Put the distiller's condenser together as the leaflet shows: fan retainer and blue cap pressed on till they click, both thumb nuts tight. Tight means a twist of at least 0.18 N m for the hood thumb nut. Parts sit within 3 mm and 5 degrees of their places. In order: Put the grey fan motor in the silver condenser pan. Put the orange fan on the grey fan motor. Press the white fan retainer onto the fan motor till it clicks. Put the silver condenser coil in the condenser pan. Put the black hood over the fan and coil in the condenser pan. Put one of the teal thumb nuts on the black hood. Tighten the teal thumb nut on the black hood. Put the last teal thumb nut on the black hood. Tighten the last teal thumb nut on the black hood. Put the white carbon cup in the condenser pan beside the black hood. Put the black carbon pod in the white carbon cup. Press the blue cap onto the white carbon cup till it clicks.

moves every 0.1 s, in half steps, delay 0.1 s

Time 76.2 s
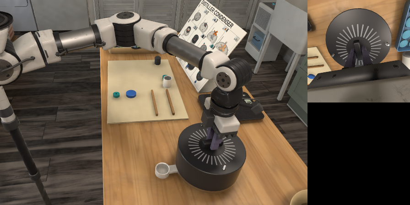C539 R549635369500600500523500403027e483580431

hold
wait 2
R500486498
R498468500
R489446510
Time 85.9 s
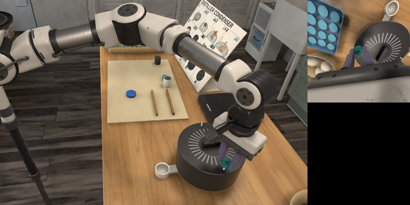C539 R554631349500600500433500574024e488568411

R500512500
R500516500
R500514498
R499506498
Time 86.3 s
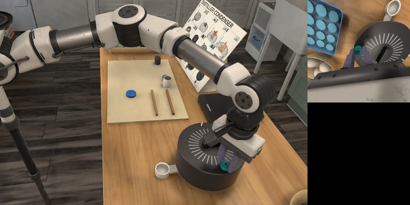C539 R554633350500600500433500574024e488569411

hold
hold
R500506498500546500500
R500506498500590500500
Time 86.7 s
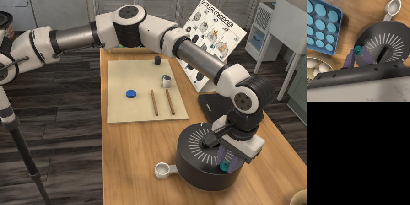C539 R554633350500600500435500576024e489569411

R500506498500608502500
R500506498500610502500
R500506498500612500500
R500506498500612500500
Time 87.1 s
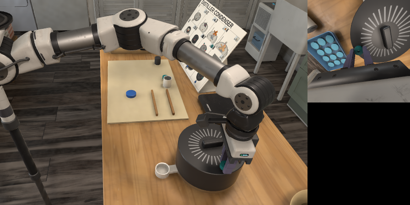C539 R554633349500600500509500600024e489571411

R500506498500612502500
R500506498500612502500
R500506500500610502500
R500506500500610502500
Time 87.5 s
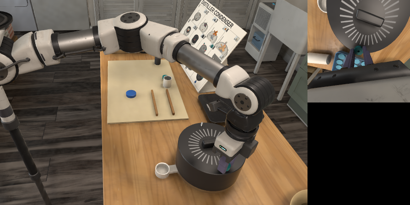C539 R554633349500600500579499561024e489574411

R500506500500612502500
R500506500500612502500
R500506500500610502500
R502506500500610502500
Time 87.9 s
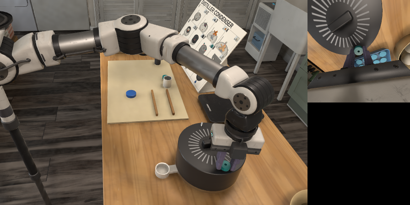C539 R554633349501600500599499484024e489576412

R502506500500612502500
R502506500500612500500
R502506500500610500500
R502506500500610500500
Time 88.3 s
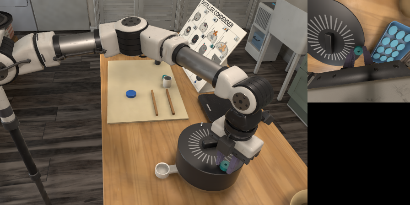C539 R553633349500600500556499417024e489577413

R502506499500612500500
R502506499500612500500
R502504499500610500500
R502504499500604500500
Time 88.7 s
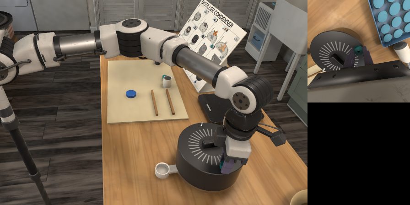C539 R553633350500600500478500403024e490578413

R502504499500566500500
R502504499500524500500
hold
R502504499500502500500
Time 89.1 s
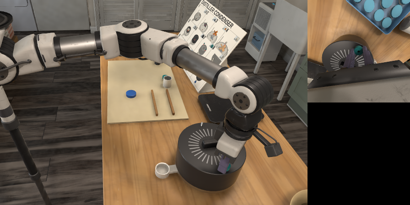C539 R553633350500600500442500418024e490579413

hold
hold
R500502500
hold
hold
hold
R500500500
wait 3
R500500500500500500515
R500500500500500500511
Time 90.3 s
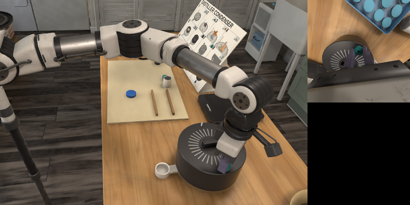C539 R553633350500600500442500419024e490579413

hold
hold
hold
hold
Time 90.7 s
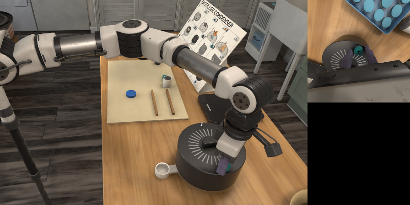C539 R553633350500600500442500419035e490579413

hold
R502502500500472500500
R502504499500426500500
R503504497500398500500
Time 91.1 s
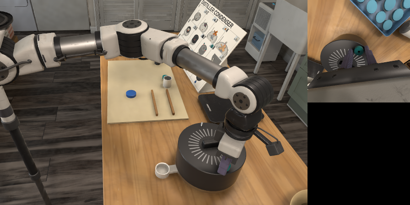C539 R554634350500600500455500411035e490579413

R500502498500390500500
R500500500500388500500
R500500500500388500500
R500500500500388500500
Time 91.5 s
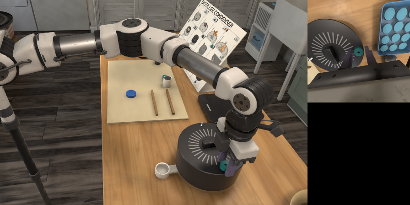C539 R554634350500600500535500406035e490578413

R500500500500388500500
R500500500500388500500
R500500500500390500500
R500500500500390500500
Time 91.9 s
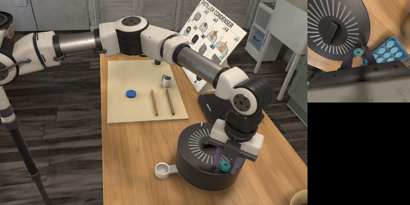C539 R554634349500600500593500463035e489577412

R500500500500388500500
R500500500500388500500
R500500500500388500500
R500500500500390500500
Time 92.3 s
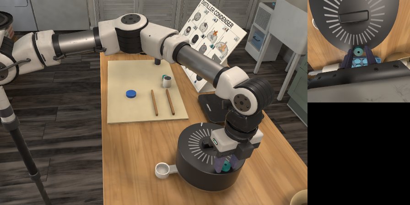C539 R554634349500600500590500543035e489575412

R500500500500390500500
R500500500500388500500
R500500500502388500500
R500500500502388500500
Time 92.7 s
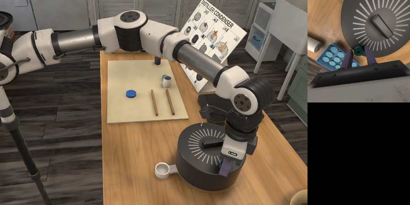C539 R554634350500600500529500596035e489573412

R500500500500388498500
R500500500500390498500
R500500500500390500500
R500500500500388500500
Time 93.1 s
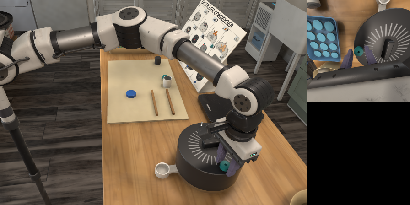C539 R554634349500600500449500586035e489570411

R500500502500388500500
R500498500500390500500
R500500500500390500465
R500500500500416500500
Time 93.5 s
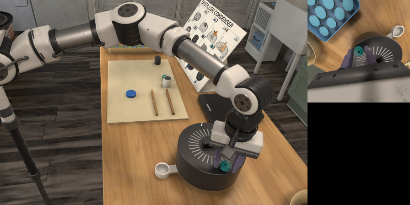C539 R554634349500600500402500520035e488567410

R500500500500462500500
R500500500500492500500
hold
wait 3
R500500500500546500500
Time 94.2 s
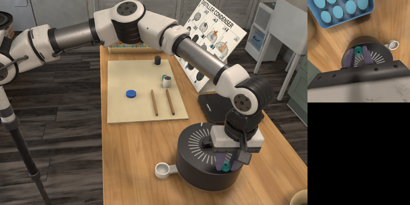C539 R554634350500600500400500493024e488566410

R500500500500592500500
R500500500500610500500
R500500500500610500500
R500500500500610500500
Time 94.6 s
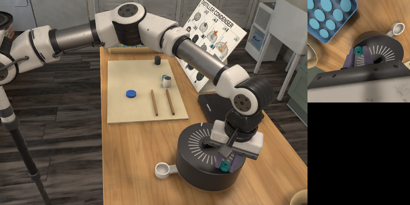C539 R554634350500600500411500545024e488568411

R500500500500612500500
R500500500500612500500
R500500500500610500500
R500500500500610502500
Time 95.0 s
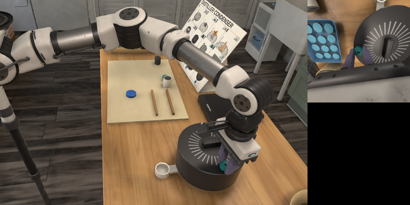C539 R554634350500600500473500596024e489571411

R500500500500612502500
R500500500500612500500
R500500500500612500500
R500500500500612500500
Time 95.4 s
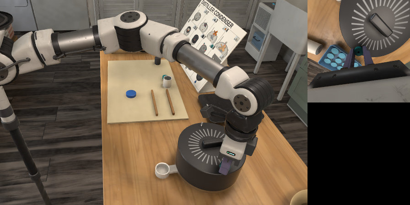C539 R554634349500600500553500585024e489573412

R500500500500610500500
R500500500500610502500
R500500500500612502500
R500500500500612500500
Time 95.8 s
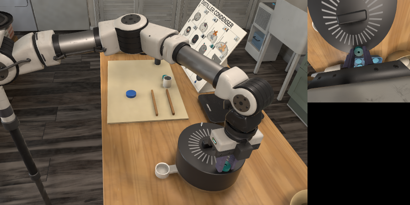C539 R554634349500600500598500519024e489575412

R502500500500610500500
R502500500500610502500
R502500500500612500500
R502500500500612500500
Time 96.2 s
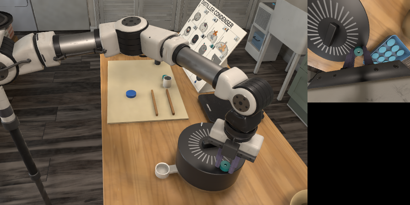C539 R554634349500600500580500440024e489577413

R502500500500612500500
R502500499500610500500
R502500499500610500500
R502500499500612500500
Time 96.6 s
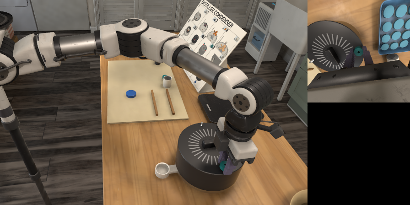C539 R554634350500600500510500401024e490578413

R502500499500604500500
R502500499500566500500
hold
hold
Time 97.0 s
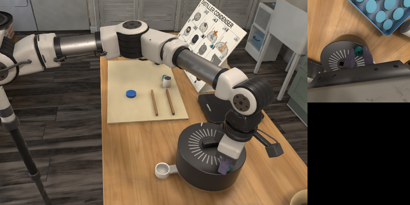C539 R554634350500600500444500417024e490579413

hold
R500500500500500500500
hold
hold
hold
R500500500500500500515
R500500500500500500510
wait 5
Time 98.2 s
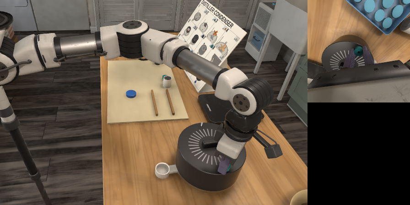C539 R554634350500600500442500418024e490579413

hold
hold
hold
R500500498500482500500
R500500498500440500500
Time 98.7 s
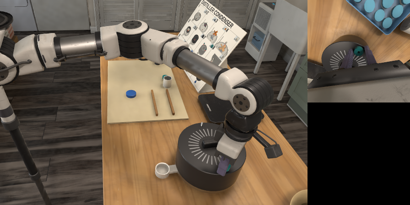C539 R554634350500600500444500417034e490579413

R502500499500404500500
R502500500500390500500
R500500500500388500500
R500500500500388500500
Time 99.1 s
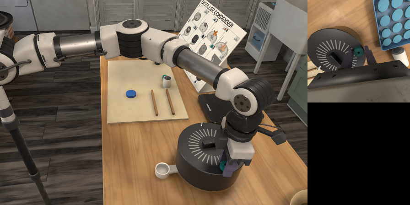C539 R554634349500600500510500400034e490579412

R500500500500388500500
R500500500500388500500
R500500500500390500500
R500500500500390500500
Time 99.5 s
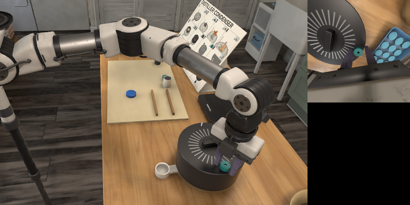C539 R554634349500600500580500440034e490577412

R500500500500388500500
R500500500500388500500
R500500500500388500500
R500500500500388500500
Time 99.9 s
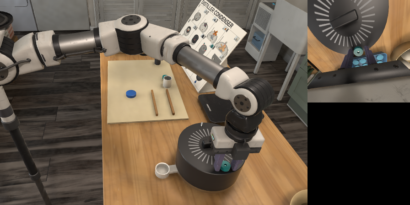C539 R554634349500600500598500519034e489575412

R500500500502390500500
R500500500502390500500
R500498500500388498500
R500500500500388498500
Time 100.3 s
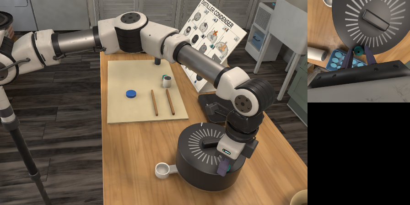C539 R554634349500600500552500585034e489573411

R500500500500388500500
R500500500500388500500
R500500502500388500500
R498500500500390500500
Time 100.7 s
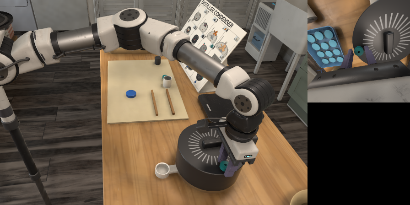C539 R554634349500600500472500596034e489571411

R500500500500390500500
R500500500502388500500
R500500500500388500500
R500500500500388498500
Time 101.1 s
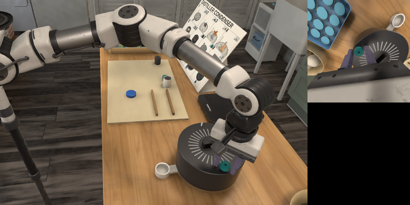C539 R554634349500600500410500544034e488568410

R500500502500406500465
R500500500500448500500
hold
hold
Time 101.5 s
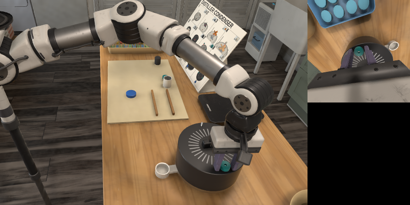C539 R554634349500600500400500491034e488566410

hold
hold
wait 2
R500500500500546500500
R500500500500592500500
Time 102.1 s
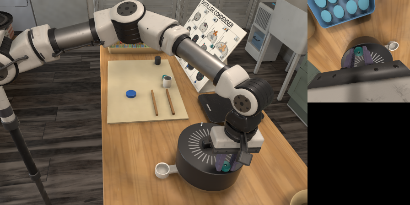C539 R554634349500600500400500491025e488566410

R500500500500610500500
R502500500500612500500
R502500500500612500500
R502500500500612500500
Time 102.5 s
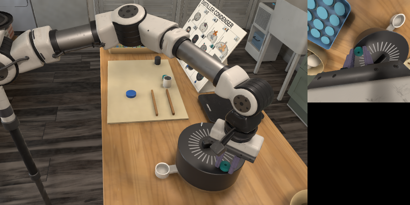C539 R554634349500600500421500561025e488569411

R502500500500612500500
R502500500500612500500
R502500499500612500500
R502498499500612500500
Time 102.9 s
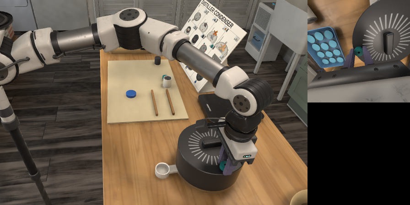C539 R554634349500600500492500600025e489572412

R502498499500610500500
R502498499500610500500
R502498499500612500500
R502498499500612500500
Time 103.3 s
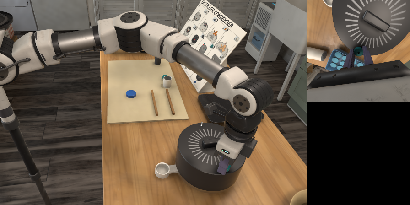C539 R554635350500600500568500573025e489574412

R502498499500612500500
R500498498500612500500
R500498498500612502500
R500498498500612502500
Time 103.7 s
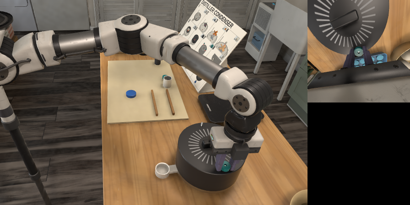C539 R554635350501600500600499499025e489576413

R500498498500612500500
R500498498500612500500
R500498498500612500500
R500498498500612500500
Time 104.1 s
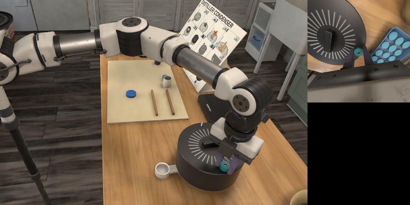C539 R554635350500600500566500425025e490577413

R500498498500612500500
R500498498500612500500
R500498498500612500500
R500498498500604500500
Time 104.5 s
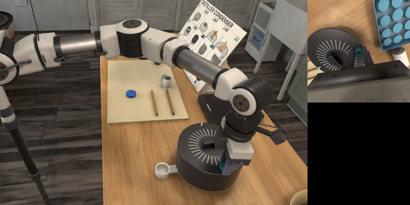C539 R554635350500600500489500401025e490579413

R500498498500566500500
hold
hold
hold
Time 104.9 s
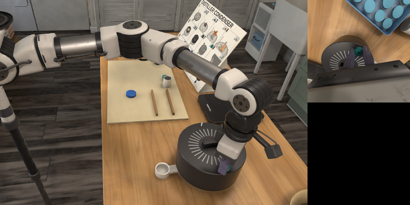C539 R554635350500600500443500418025e490580413

R500498498500500500515
R500498498500500500510
hold
hold
R500500500502474500500
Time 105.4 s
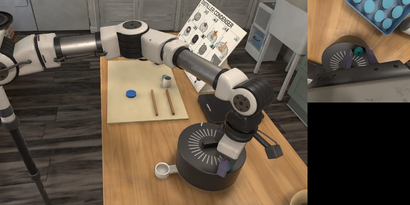C539 R554634349500600499442500418039e490579413

R500500502502430500500
R500500500500400500500
R500500500500390500500
R500500500500388500500
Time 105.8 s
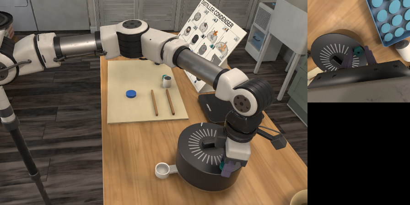C539 R554634349500600500493500400035e490579412

R500500500500388500500
R500502500500388500500
R500500500500388500500
R500500500500388500500
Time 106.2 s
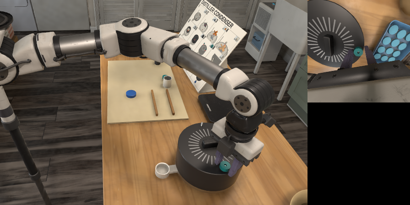C539 R554635349500600500569500428035e490577412

R500500500500388498500
R500500500500388498500
R500500500500388500500
R500500500500388500500
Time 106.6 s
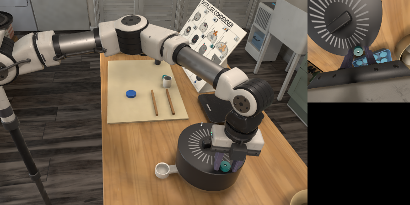C539 R554634349500600500600500503035e489576412

R500500500500388500500
R500500500500388500500
R500500500500388500500
R500500500500388500500
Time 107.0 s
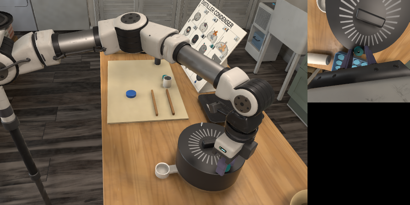C539 R554635349500600500565500576035e489574412

R500500500500388500500
R500500500500388500500
R500500500502388500500
R500500500502388499500
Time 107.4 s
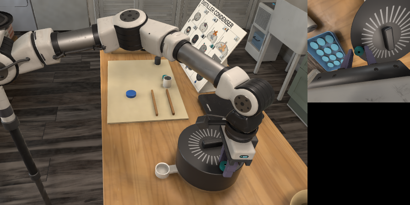C539 R554635349500600500487500599035e489572411

R500500500500388498500
R500500502500388500500
R500500502500388500500
R500500500500388500500
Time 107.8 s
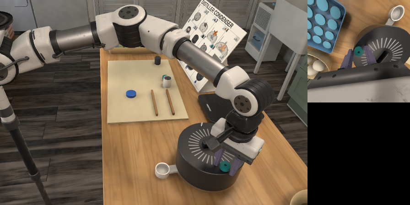C539 R554635349500600500418500557035e489569411

R500500500500388500500
R500498500500414500465
R500500500500458500500
hold
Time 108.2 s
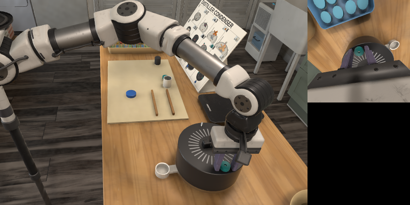C539 R554634349500600500400500491035e488566410

hold
hold
hold
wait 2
R500500500500546500500
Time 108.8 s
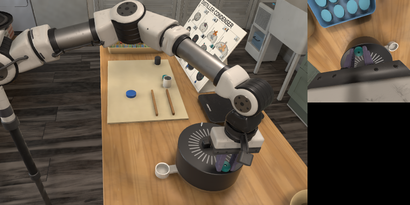C539 R554635349500600500401500490024e488566410

R500500500500592500500
R500500500500610500500
R500500500500612500500
R502500500500612500500
